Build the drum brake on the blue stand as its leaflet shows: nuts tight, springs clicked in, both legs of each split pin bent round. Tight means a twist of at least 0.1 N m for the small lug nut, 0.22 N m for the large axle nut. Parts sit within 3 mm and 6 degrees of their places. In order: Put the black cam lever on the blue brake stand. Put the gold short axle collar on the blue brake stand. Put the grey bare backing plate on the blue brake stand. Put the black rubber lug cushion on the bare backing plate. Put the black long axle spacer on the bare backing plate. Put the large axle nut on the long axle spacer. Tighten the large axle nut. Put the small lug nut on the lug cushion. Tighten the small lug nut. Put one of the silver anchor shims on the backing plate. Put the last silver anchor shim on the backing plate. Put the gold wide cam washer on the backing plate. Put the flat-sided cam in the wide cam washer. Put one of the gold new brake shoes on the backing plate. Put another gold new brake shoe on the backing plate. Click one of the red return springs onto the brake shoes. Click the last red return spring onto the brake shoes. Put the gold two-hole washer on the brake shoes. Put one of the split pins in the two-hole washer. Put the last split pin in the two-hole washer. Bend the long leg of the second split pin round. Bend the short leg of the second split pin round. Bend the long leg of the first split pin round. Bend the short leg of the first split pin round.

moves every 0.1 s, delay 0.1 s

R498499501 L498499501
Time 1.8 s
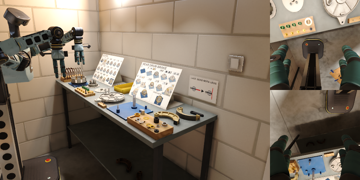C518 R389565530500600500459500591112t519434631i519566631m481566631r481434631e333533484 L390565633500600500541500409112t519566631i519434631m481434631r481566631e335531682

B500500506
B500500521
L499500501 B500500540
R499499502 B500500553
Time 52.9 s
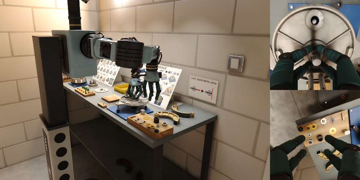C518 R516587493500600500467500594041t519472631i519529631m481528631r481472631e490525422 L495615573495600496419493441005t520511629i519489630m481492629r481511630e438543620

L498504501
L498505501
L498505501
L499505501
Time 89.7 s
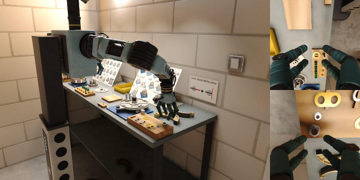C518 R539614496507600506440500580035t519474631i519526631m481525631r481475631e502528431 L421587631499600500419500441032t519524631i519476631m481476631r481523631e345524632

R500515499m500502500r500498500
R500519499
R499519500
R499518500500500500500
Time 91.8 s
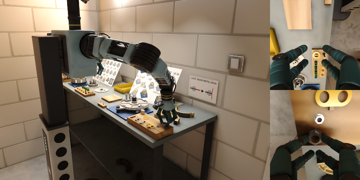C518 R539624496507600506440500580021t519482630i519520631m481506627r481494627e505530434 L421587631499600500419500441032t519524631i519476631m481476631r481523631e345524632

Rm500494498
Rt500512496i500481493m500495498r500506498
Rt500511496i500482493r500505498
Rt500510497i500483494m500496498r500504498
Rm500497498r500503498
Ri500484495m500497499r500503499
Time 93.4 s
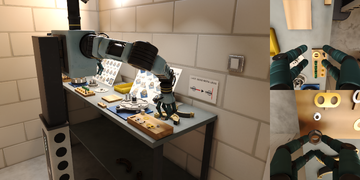C518 R536611500506600507431500573022t519482631i519520631m481507627r481493627e502528431 L421587630499600500419500441032t519524631i519476631m481476631r481523631e345524632

R473481542500462500500e518496519
R470486547500457500500
R469489548500456500500
R468490548500456500500t500508497i500486495r500501499
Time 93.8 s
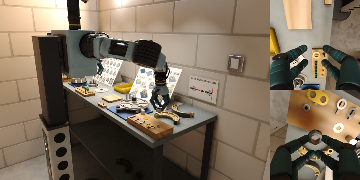C518 R529607513504600508409500540022t519482631i519520631m481507628r481493628e508527438 L421587631499600500419500441032t519524631i519476631m481476631r481523631e345523632

R468491548500456500500t500507498i500487496m500499500r500500499
R468491548500456500500r500499500
R468491549500456501500
R468491549500456501500
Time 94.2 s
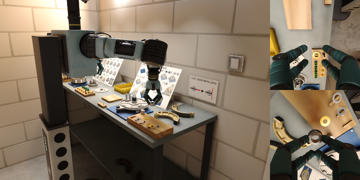C518 R517604530499600508401500487022t519482631i519520631m481507628r481492628e516527450 L421587631499600500419500441032t519524631i519476631m481476631r481523631e345523632

R469491549501456501500e519495551
R468491548501456500500e516495552
R468491548501456500500
R468491548501456500500t500507498i500488496m500501500
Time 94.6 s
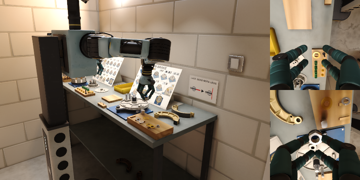C518 R509601544495600507415500447022t519482631i519520631m481507628r481492628e521526467 L421587631499600500419499441032t519524631i519476631m481476631r481523631e345524632

R469491548501456500500
R468492548500456500500
R468493548501456500500
R468495548501456500500
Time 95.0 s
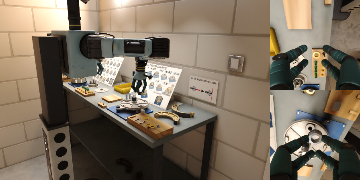C518 R498599561492600503456499410022t519482631i519520631m481508628r481492628e523526486 L421587631499600500419499441032t519524631i519476631m481476631r481523631e345524632

R472499543501460501500e490503554
R476504536501466500500e489502546
R484505523501478500500
R491504511501488500500
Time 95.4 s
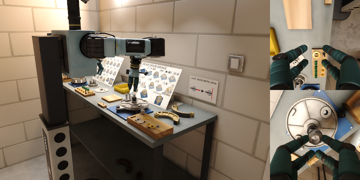C518 R490600573491600500489499401022t519482631i519520631m481508628r481492628e520527501 L421587631499600500419500441032t519524631i519476631m481476631r481523631e345524632

hold
Ri500487496m500499500r500501500
hold
hold
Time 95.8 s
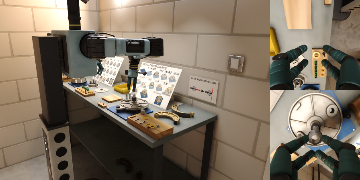C518 R490600573491600500492499400022t519482631i519520631m481508628r481492628e519527502 L421587631500600500419500441032t519524631i519476631m481476631r481523631e345524632

R500500499
hold
R501500498t500506498i500488496m500501500r500499500
R501500497i500489496
hold
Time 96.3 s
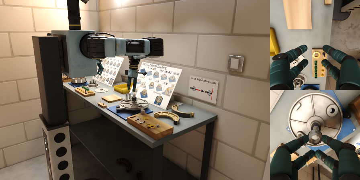C518 R490600573491600500492499400022t519481631i519520631m481508628r481492628e519527502 L421587631500600500419500441032t519524631i519476631m481476631r481523631e345524632

R500500498t500507498i500488496
Rt500508498i500487495m500498499r500502499
Rt500509498i500486495m500497499r500503499
hold
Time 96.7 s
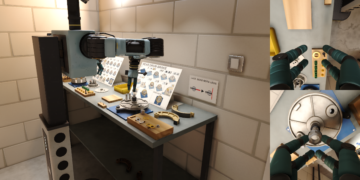C518 R490600573491600500492500400022t519481631i519519631m481507628r481493627e519527502 L421587631500600500419500441032t519524631i519476631m481476631r481523631e345524632

R500500498500498500500t500508497m500499499
R500501497500495500500t500507498i500488496m500501500r500499500
R500503496500490500500t500506498i500490497m500502501r500498501
R500504495500486501500
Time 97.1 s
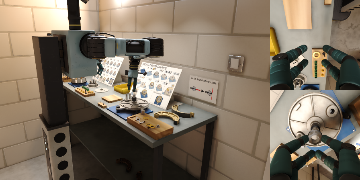C518 R490600573491600500494499400022t519481631i519519631m481508627r481493627e519528502 L421587631500600500419500441032t519524631i519476631m481476631r481523631e345524632

R500505495500486501500
R500505496500488501500
R500505497
R499506498500496500500
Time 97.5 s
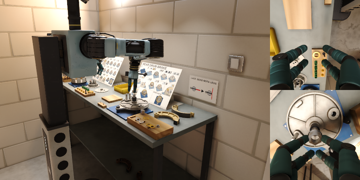C518 R490602572490599498510499400022t519481631i519520631m481509628r481491628e519529502 L421587631500600500419500441032t519524631i519476631m481476631r481523631e345524632

R499506498
R499506499
R500506499
R500507499
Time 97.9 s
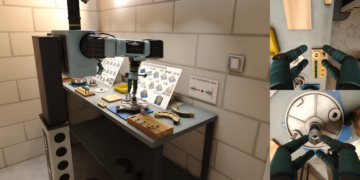C518 R490604572490599498511499401022t519481631i519520631m481509628r481491628e519530502 L421587631500600500419500441032t519524631i519476631m481476631r481523631e345524632

R500507498
R500507498
R500506498
R500506498
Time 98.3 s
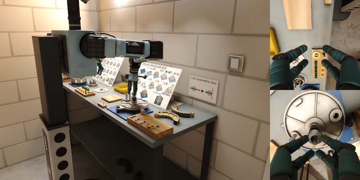C518 R490607572490599498511499401022t519481631i519520631m481509628r481491628e519531503 L421587631500600500419500441032t519524631i519476631m481476631r481523631e345524632

R500506498
R500507498
R500506499
hold
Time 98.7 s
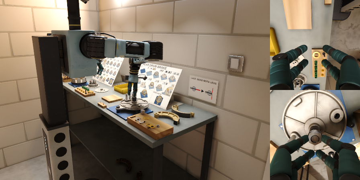C518 R490609572490599498511499401022t519481631i519520631m481509628r481491628e519532503 L421587631500600500419500441032t519524631i519476631m481476631r481523631e345524632

R500499498
hold
hold
hold
